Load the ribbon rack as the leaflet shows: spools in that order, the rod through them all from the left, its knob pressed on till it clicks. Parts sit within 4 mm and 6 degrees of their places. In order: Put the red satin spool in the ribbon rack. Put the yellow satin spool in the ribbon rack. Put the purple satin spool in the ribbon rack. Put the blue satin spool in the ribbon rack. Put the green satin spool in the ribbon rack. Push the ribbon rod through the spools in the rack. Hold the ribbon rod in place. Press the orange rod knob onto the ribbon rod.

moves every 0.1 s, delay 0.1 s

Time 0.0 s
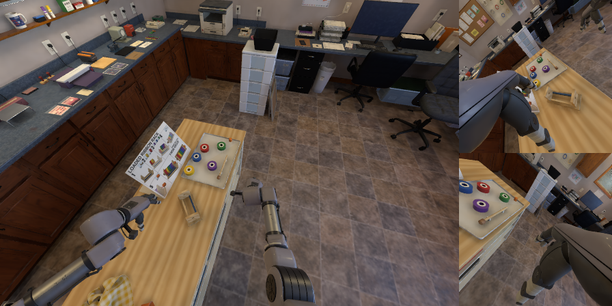C554 R526713343500600500528500596096t515488623i526605624m505606625r484606622l460602603e536634244 L417681304500600500472500404096t515512623i526395624m505394625r484394622l460398603e368621211 E516553

hold
R501500500
R506500501501501499500
R516501503503503497500
R526502505505504495500
R535501506507505493500
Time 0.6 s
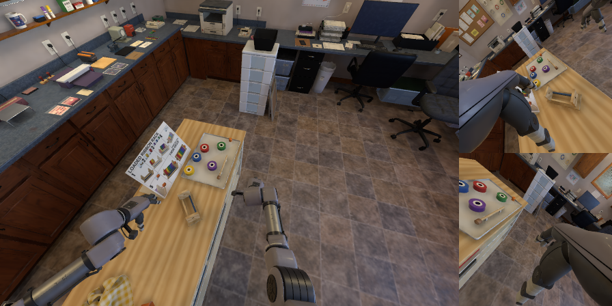C554 R529713343502600502530497595096t515488623i526605624m505606625r484606622l460602603e537635244 L417681304500600500472500404096t515512623i526395624m505394625r484394622l460398603e368621211 E516553

R545500506509506491500
R553499506511506490500
R559496507512505488500
R564492506514504487500
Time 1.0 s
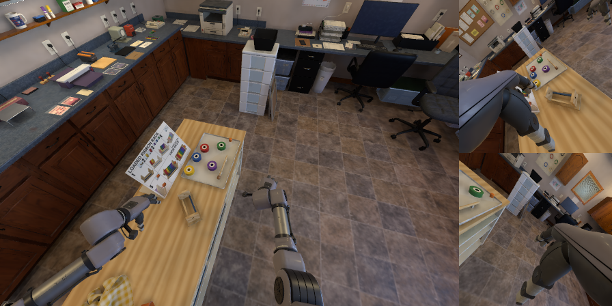C554 R549713347515598514536481591096t515488623i526605624m505606625r484606622l460602603e542637242 L417681304500600500472500404096t515512623i526395624m505394625r484394622l460398603e368621211 E516553

R568487505515503487500
R571485502515501486500
R571481500516498486500
R567479496514495487500
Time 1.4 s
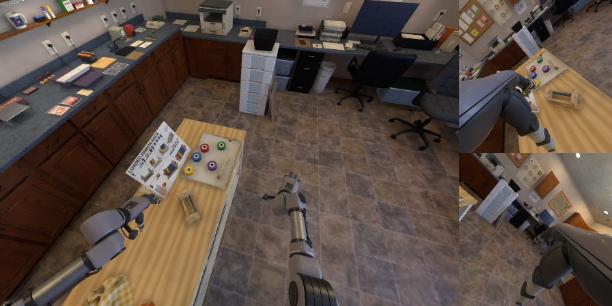C554 R580708350535587534533455583096t515488623i526605624m505606625r484606622l460602603e552639239 L418681304500600500472500404096t515512623i526395624m505394625r484394622l460398603e368621211 E516553

R565478492511492487500
R563477490508490487500
R560479485504488488500e528503484
R557482480500487489500e528502483
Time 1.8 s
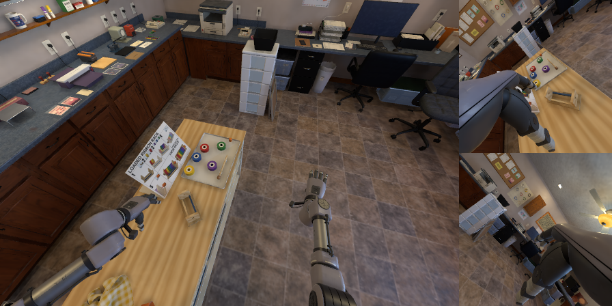C554 R609698348545572553513436576096t515488623i526605624m505606625r484606622l460602603e564641233 L418681304500600500472500404096t515512623i526395624m505394625r484394622l460398603e368621211 E516553

R554485476495488491500
R554488471491490492500
R554490467487494493500
R555491462484497494500
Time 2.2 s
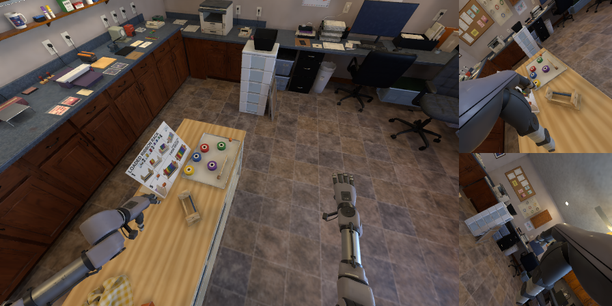C554 R633691337544570556490441580096t515488623i526605624m505606625r484606622l460602603e578641225 L418681304500600500472500404096t515512623i526395624m505394625r484394622l460398603e368621211 E516553

R557488459482500494500
R557486456481505494500
R556484454481509494500
R554480454483511493500
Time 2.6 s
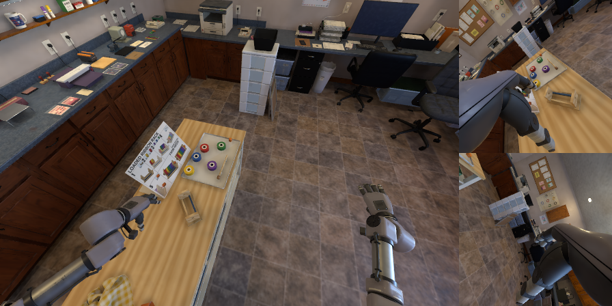C554 R658686318551578536485466593096t515488623i526605624m505606625r484606622l460602603e589639217 L418681304500600500472500404096t515512623i526395624m505394625r484394622l460398603e368621211 E516553

R551475454485513492500
R547473456487515492500
R542471458489516492500
R536470464491515491500
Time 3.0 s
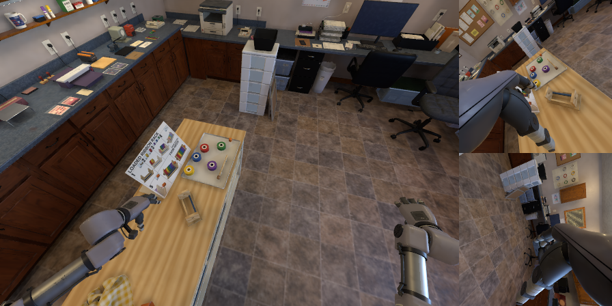C554 R681676297563577507502490599096t515488623i526605624m505606625r484606622l460602603e598635210 L417681304500600500472500404096t515512623i526395624m505394625r484394622l460398603e368621211 E516553

R530472468493514491500
R524475474495512493500
R518478478496510494500
R513483484497507495500
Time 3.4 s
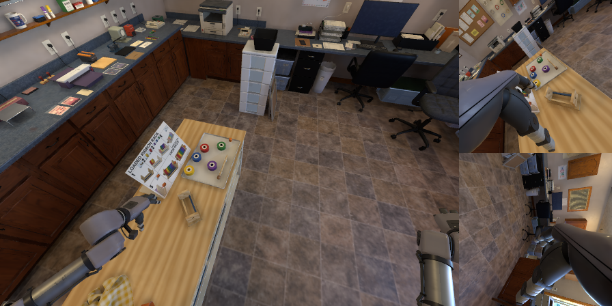C554 R695663281571569485522499598096t515488623i526605624m505606625r484606622l460602603e603632205 L417681304500600500472500404096t515512623i526395624m505394625r484394622l460398603e368621211 E516553

R508490490498504496500
R504495496499502498500
R501498499500501499500
hold
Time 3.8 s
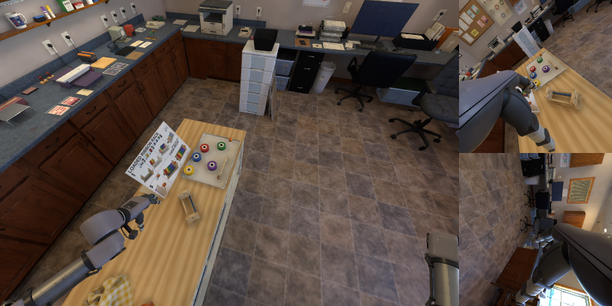C554 R700657276573565478529500596096t515488623i526605624m505606625r484606622l460602603e605631204 L417681304500600500472500404096t515512623i526395624m505394625r484394622l460398603e368621211 E516553

R499501500
hold
B500499501
B500498505
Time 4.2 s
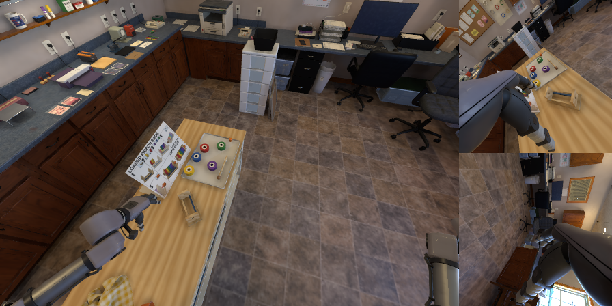C554 R699657276573564477530500596096t515488623i526605624m505606625r484606622l460602603e605631204 L417681304500600500472500404096t515512623i526395624m505394625r484394622l460398603e368621211 E516553

B500495511
B500492517
B501489522
B501486529
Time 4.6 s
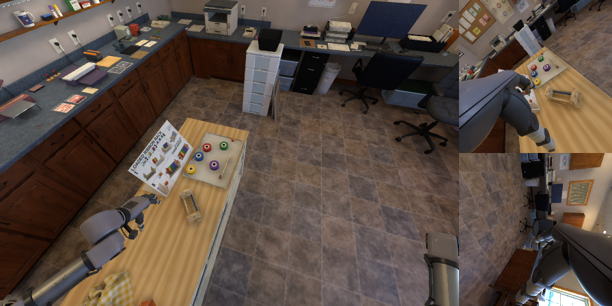C554 R699658278573564478529500596096t515488623i526605624m505606625r484606622l460602603e605631205 L417681303500600500473500404096t515512623i526395624m505394625r484394622l460398603e368621210 E516553

B501484534
B501482539
B501479544
B502476550
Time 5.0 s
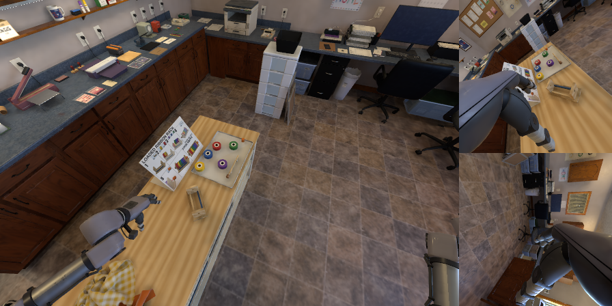C553 R697659281573564478529500596096t515488623i526605624m505606625r484606622l460602603e604633210 L415682307500600500472500404096t515512623i526395624m505394625r484394622l460398603e366622212 E516553

B502474555
B502472559
R500500500 B502470563
B503469567
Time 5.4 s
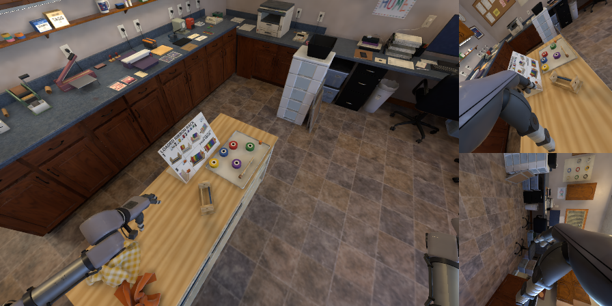C553 R699656282574564479528500596096t515488623i526605624m505606625r484606622l460602603e606630208 L416679304500600500474500403096t515512623i526395624m505394625r484394622l460398603e368619210 E516553

B503467571
B503466572
B503463577
B504462580
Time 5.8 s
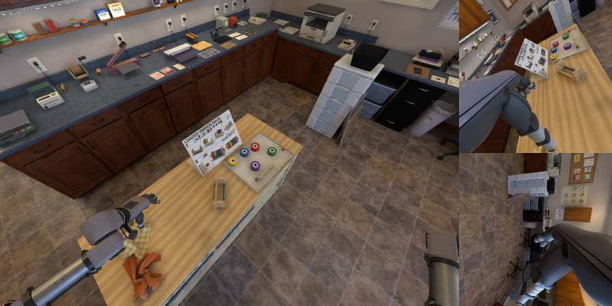C553 R695658282574564479527500596096t515488623i526605624m505606625r484606622l460602603e603632207 L413681302500600500475500403096t515512623i526395624m505394625r484394622l460398603e365621208 E516553

B504462580
B504461582
B504462582
B504461583
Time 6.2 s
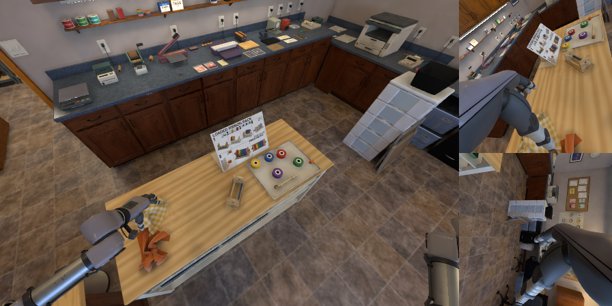C553 R699656285574564480526500596096t515488623i526605624m505606625r484606622l460602603e607629210 L417679303500600500475500403096t515512623i526395624m505394625r484394622l460398603e370619209 E516553

B504461583
B504461583
B504461582
B504461582
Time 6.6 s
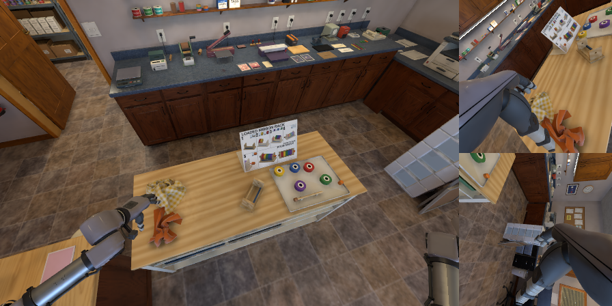C553 R702656283574564480526500597096t515488623i526605624m505606625r484606622l460602603e611630208 L420680299500600500476500403096t515512623i526395624m505394625r484394622l460398603e373620205 E516553

B504462582
B503462580
B503464575
B503465574
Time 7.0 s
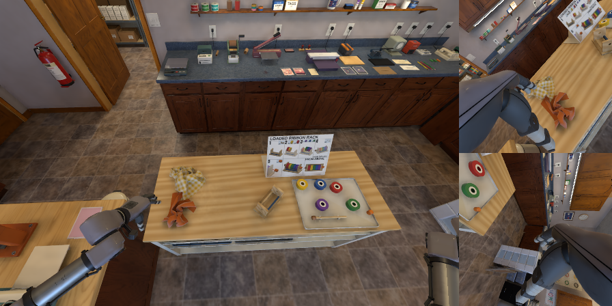C554 R699659280574564479527500596096t515488623i526605624m505606625r484606622l460602603e606632206 L417682301500600500475500403096t515512623i526395624m505394625r484394622l460398603e369622207 E516553

B503466572
B503468569
B503470564
B503471561
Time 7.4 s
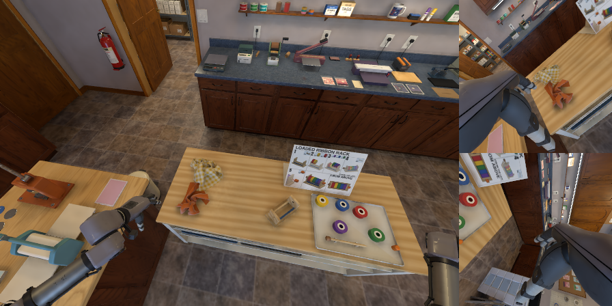C553 R697652278574564478528500596096t515488623i526605624m505606625r484606622l460602603e604626204 L415675300500600500474500403096t515512623i526395624m505394625r484394622l460398603e366615207 E516553

B502473556
B501476551
B501479546
B501481540
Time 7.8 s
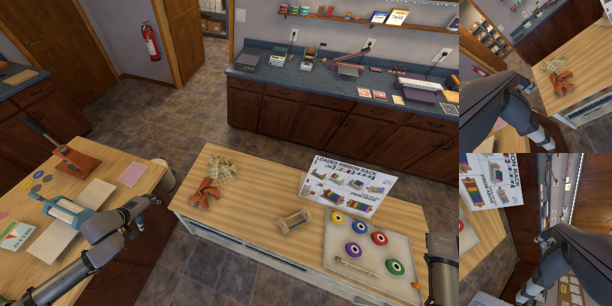C553 R701656281574564478528500596096t515488623i526605624m505606625r484606622l460602603e608629207 L419679304500600500474500404096t515512623i526395624m505394625r484394622l460398603e371619211 E516553

B501483536
B501486529
B501489524
B501491519
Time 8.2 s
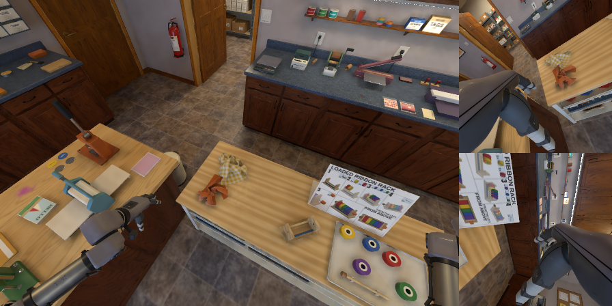C553 R702656279573564478529500596096t515488623i526605624m505606625r484606622l460602603e607629206 L420679305500600500473500404096t515512623i526395624m505394625r484394622l460398603e370619212 E516553

B500494513
B500497506
hold
hold
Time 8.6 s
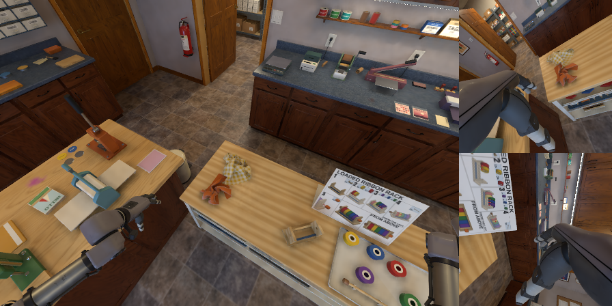C553 R702656277573564477530500595096t515488623i526605624m505606625r484606622l460602603e607629205 L420679306500600500472500404096t515512623i526395624m505394625r484394622l460398603e370619213 E516553

hold
hold
E493500
E471499
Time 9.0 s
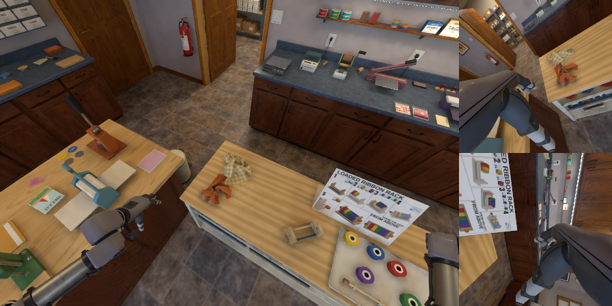C553 R702656277573564477530500595096t515488623i526605624m505606625r484606622l460602603e607629205 L420679306500600500472500404096t515512623i526395624m505394625r484394622l460398603e370619213 E516553

E439499
E406498
E381497
E365497
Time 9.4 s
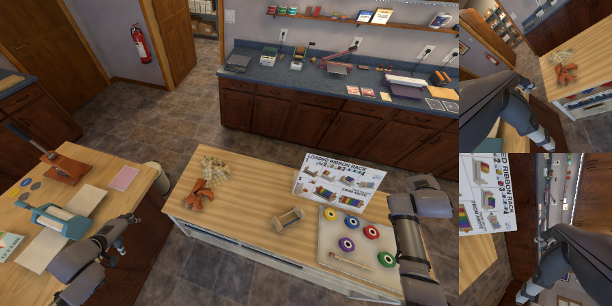C553 R686658316576564493509500600096t515488623i526605624m505606625r484606622l460602603e608632226 L404681285500600500492500400096t515512623i526395624m505394625r484394622l460398603e374622184 E500553

E364497
E377497
E402498
E437499
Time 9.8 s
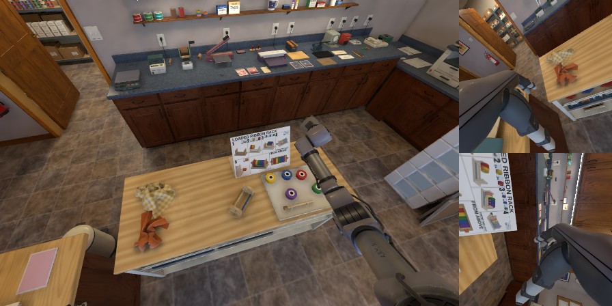C552 R608657407568564536453500588096t515488623i526605624m505606625r484606622l460602603e592630289 L389680227500600500548500412096t515512623i526395624m505394625r484394622l460398603e420620127 E467552

hold
hold
hold
hold
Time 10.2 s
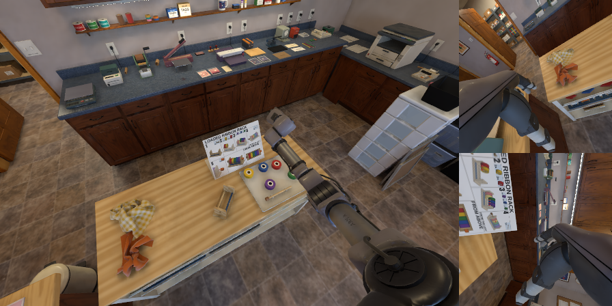C552 R567655426558564550435500576096t515488623i526605624m505606625r484606622l460602603e578629307 L393678202500600500566500425096t515512623i526395624m505394625r484394622l460398603e445619110 E458552

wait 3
R500501500 L500501500
R500504500e500504500 L500504500e500504500
R500508500e500509500 L500508500e499508500
R500512500e500513500 L500512500e499512499
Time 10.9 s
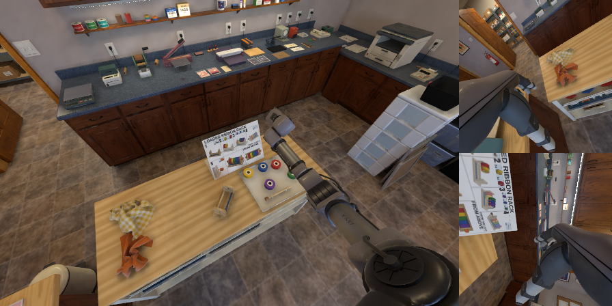C552 R566656426558564550435500576096t515488623i526605624m505606625r484606622l460602603e577629307 L393679201500600500567500425096t515512623i526395624m505394625r484394622l460398603e446619110 E458552

R500515500e500516500 L500515500e499515500
R500519500e500519500 L500519500e500519500
R500522500e499521500 L500522500e503523501
R500525500e499521499 L500525500e506528503
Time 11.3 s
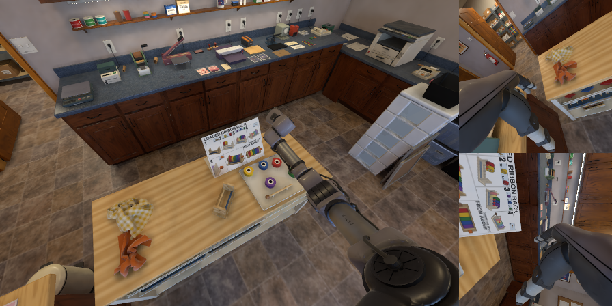C552 R567656423558564551434500575096t515488623i526605624m505606625r484606622l460602603e579631305 L396679198500600500567500426096t515512623i526395624m505394625r484394622l460398603e449621107 E458552

R500524500e499521499 L500525500e505527502
R501521500e500520500 L500521500e502522501
R500520500e500520500 L500520500e500520500
R500520500e500521500 L500520500e499520500
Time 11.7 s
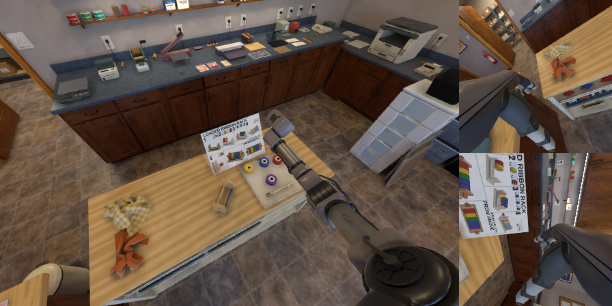C552 R563660427558564551434500575096t515488623i526605624m505606625r484606622l460602603e574632308 L391683201500600500567500426096t515512623i526395624m505394625r484394622l460398603e446624111 E458552

R500520500e500521500 L500520500e499520500
R500521500e500521500 L500521500e500521500
R500522500e500521500 L500522500e501522500
R500520500e500520500 L500520500e499520500
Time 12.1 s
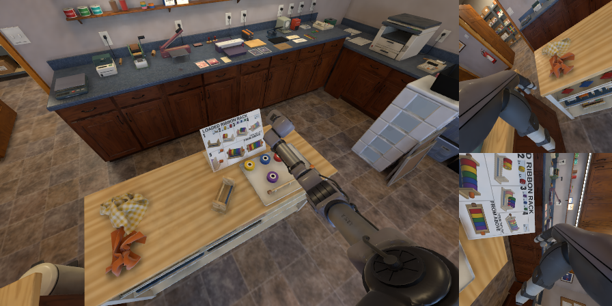C551 R565653429557564551434500575096t515488623i526605624m505606625r484606622l460602603e576627310 L394676203500600500567500426096t515512623i526395624m505394625r484394622l460398603e449619113 E458552

R500521500e500521500 L500521500e500521500
R500520500e500520500 L500520500e499520500
R500520500e500521500 L500520500e499519499
R500521500e500521500 L500520500e500521500
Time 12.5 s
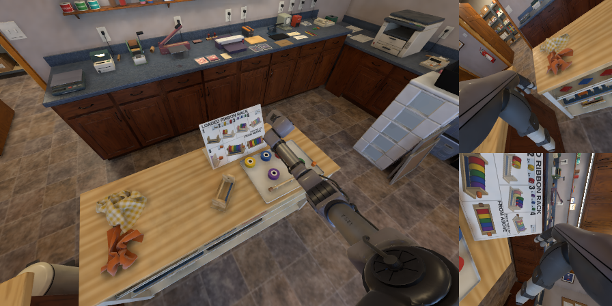C552 R566658426558564551434500575096t515488623i526605624m505606625r484606622l460602603e577631307 L394682200500600500567500426096t515512623i526395624m505394625r484394622l460398603e449623111 E458552

R500520500e500520500 L500520500e500521500
R500519500e500520500 L500519500e499519500
R500521500e500520500 L500521500e501521500
R500520500e500520500 L500520500e501521500
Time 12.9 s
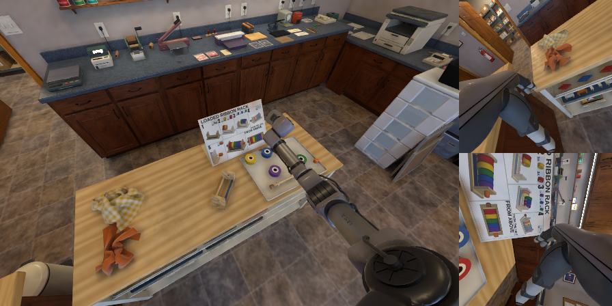C552 R568659425558564550435500576096t515488623i526605624m505606625r484606622l460602603e578631306 L394682202500600500566500425096t515512623i526395624m505394625r484394622l460398603e448623111 E458552

R500519500e501520500 L500519500e499519499
R500519500e500520500 L500520500e499519500
R500521500e500520500 L500521500e501521500
R501522500e500521500 L500521500e501522500
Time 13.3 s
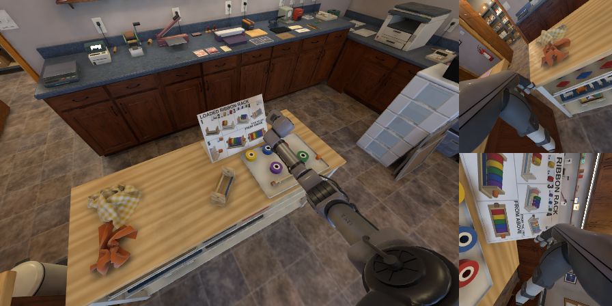C552 R563660428558564550435500576096t515488623i526605624m505606625r484606622l460602603e574634310 L390683204500600500567500425096t515512623i526395624m505394625r484394622l460398603e444626114 E458552

R500520500e500520500 L500520500e500520500
R500520500e500520500 L500520500e499520500
R500519500e500520500 L500519500e498518499
R500519500e500520500 L500519500e499519499
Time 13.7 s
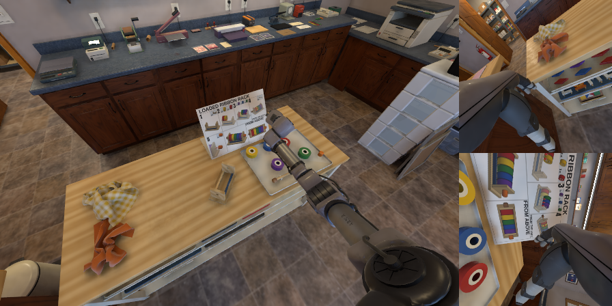C552 R562657426558564551434500575096t515488623i526605624m505606625r484606622l460602603e574629307 L391680200500600500567500426096t515512623i526395624m505394625r484394622l460398603e446621110 E458552

R500520500e500520500 L500520500e501521500
R500521500e500521500 L500521500e501521500
R500520500e500521500 L500520500e499520500
R500519500e500520500 L500519500e498519499
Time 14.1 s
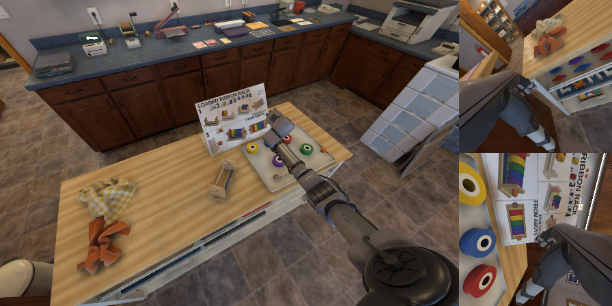C552 R563661424558564550434500575096t515488623i526605624m505606625r484606622l460602603e574634305 L391685199500600500567500426096t515512623i526395624m505394625r484394622l460398603e445626109 E458552

R500517500e501520500 L500517500e496516498
R500514500e502519501 L500514500e493511496
R500510500e501513501 L500510500e495508498
R500506500e500506500 L500506500e499505500
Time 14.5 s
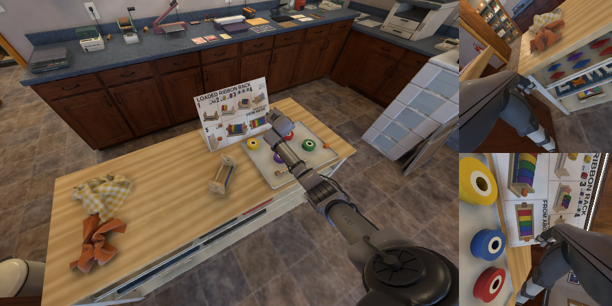C552 R562659424558564551434500575096t515488623i526605624m505606625r484606622l460602603e574634306 L391683199500600500567500426096t515512623i526395624m505394625r484394622l460398603e444624108 E458552

hold
R500501500
hold
hold
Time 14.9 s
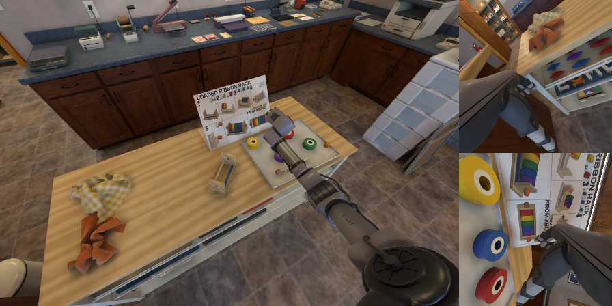C552 R566658424558564550435500576096t515488623i526605624m505606625r484606622l460602603e577632306 L393681200500600500567500425096t515512623i526395624m505394625r484394622l460398603e445621109 E458552

hold
R503502500t500502501i500498501m500498500r500498500l500499501
R507505500500501500500t500505501i500495501m500495500r500495500l501497502
R513508501499501501500t500504501m500495500
R518511502499502502500t500504501i500496500m500495500r500496500l501497501
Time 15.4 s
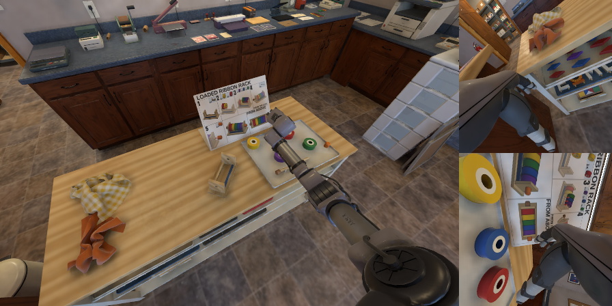C552 R567659424558564550435500576096t515490624i526603625m505604625r484604622l461601604e578632306 L393681200500600500567500425096t515512623i526395624m505394625r484394622l460398603e445622109 E458552

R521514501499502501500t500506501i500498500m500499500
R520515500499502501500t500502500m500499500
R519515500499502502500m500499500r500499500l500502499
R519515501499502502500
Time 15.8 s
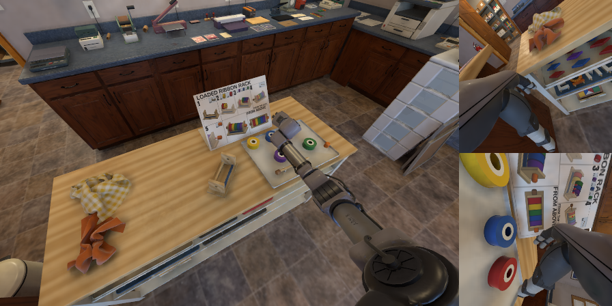C552 R576665425558566547437500578088t515496625i525599625m505600625r484600622l462595607e581631306 L393681200500600500567500425096t515512623i526395624m505394625r484394622l460398603e445622109 E458552

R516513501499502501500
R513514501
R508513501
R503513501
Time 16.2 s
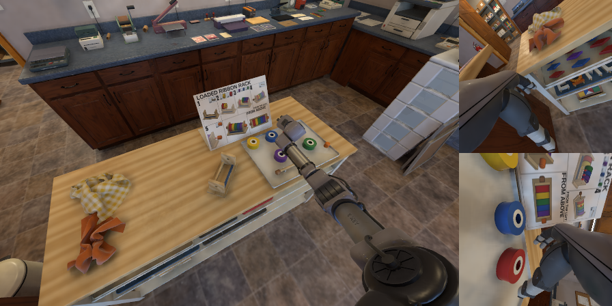C552 R583671425558568545439500580089t515495624i525599625m505599625r485599622l462595607e582630306 L393681200500600500567500425096t515512623i526395624m505394625r484394622l460398603e445622109 E458552

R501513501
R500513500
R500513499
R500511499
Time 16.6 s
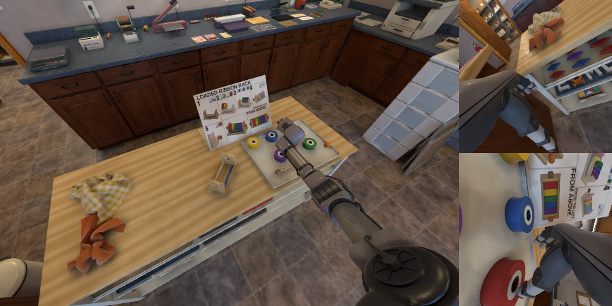C552 R584677425558568544439500580090t515495624i525599625m505599625r485599622l462595607e579631306 L393681200500600500567500425096t515512623i526395624m505394625r484394622l460398603e445622109 E458552

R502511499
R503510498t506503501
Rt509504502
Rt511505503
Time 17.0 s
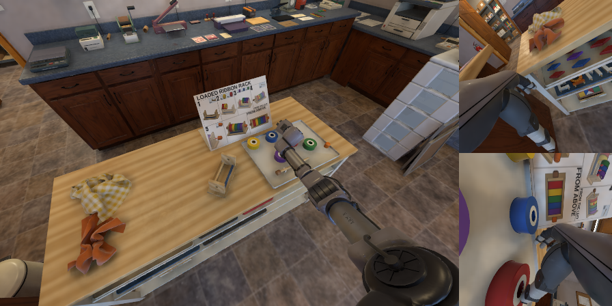C552 R584679426559567544439501580093t507491623i525599625m505599625r485599622l462595607e577631307 L393682200500600500567500425096t515512623i526395624m505394625r484394622l460398603e445622109 E458552

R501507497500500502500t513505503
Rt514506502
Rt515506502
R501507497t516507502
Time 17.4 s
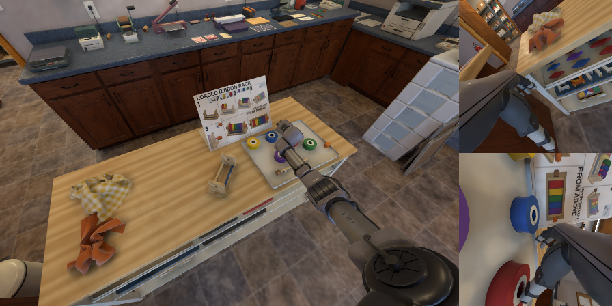C552 R584679426559568544439502579093t508492623i525599625m505599625r485599622l462595607e577630307 L393682200500600500567500425096t515512623i526395624m505394625r484394622l460398603e445622108 E458552

R501505497t517508502
R501502496t517509502
R500497495t517509502
R499493496
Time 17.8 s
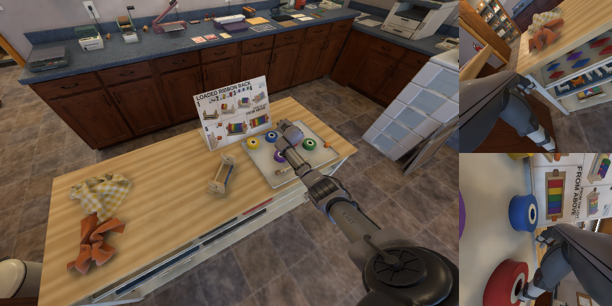C552 R584678426560567544439502579091t513493624i525599625m505599625r485599622l462595607e578630307 L393682200500600500567500425096t515512623i526395624m505394625r484394622l460398603e445622108 E458552

R498489497t512506501
R499486498t507504501
R501487497t498500500
R503490494t490495499
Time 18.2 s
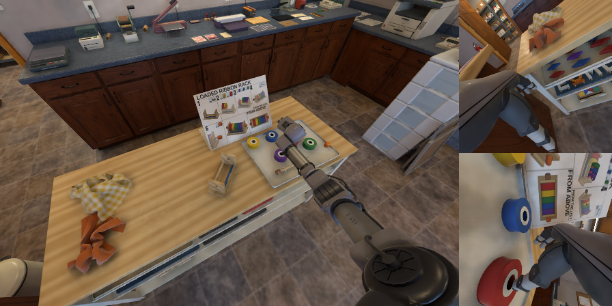C552 R584673425558568544439501579084t528500625i525599625m505599625r485599622l462596606e582630306 L393681200500600500567500425096t515512623i526395624m505394625r484394622l460398603e445622109 E458552

R504495489t489495499
R505500486t492496499
R506502485
R506502485
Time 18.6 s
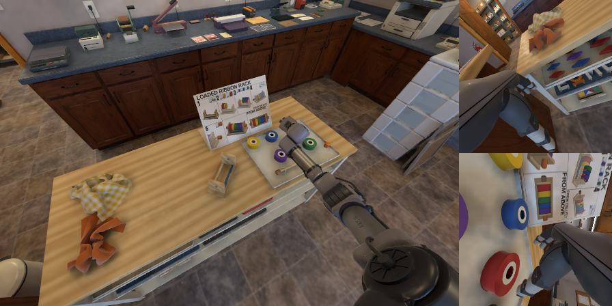C552 R585670420558568544439500580089t516495625i525599625m505599625r485599622l462596606e590631302 L393681200500600500567500425096t515512623i526395624m505394625r484394622l460398603e445622109 E458552

R506501485
R504501487
R502500490
R502500494
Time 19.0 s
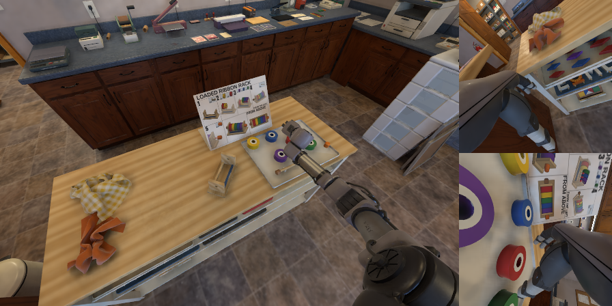C552 R588671414558568544439500580090t515495624i525599625m505599625r485599622l462596606e598630297 L393681200500600500567500425096t515512623i526395624m505394625r484394622l460398603e445622109 E458552

hold
R500500499
hold
hold
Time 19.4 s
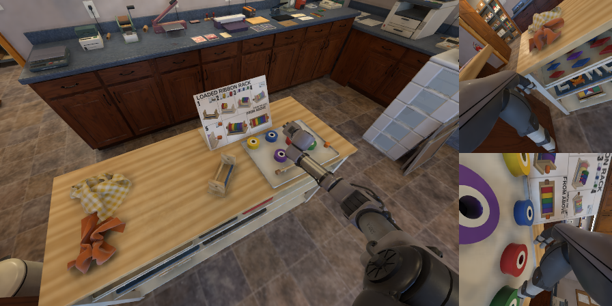C552 R588671412558568544439500580090t515495624i525599625m505599625r485599622l462596606e601630296 L393681200500600500567500425096t515512623i526395624m505394625r484394622l460398603e445622109 E458552

R500501500
R500503500
R500505500
R500506500
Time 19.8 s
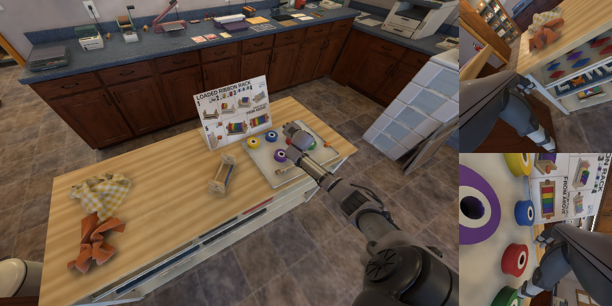C552 R588672412558568544439500580090t515495624i525599625m505599625r485599622l462596606e600630296 L393681200500600500567500425096t515512623i526395624m505394625r484394622l460398603e445622109 E458552

R500506500
R500506500
R499506500
R499506500
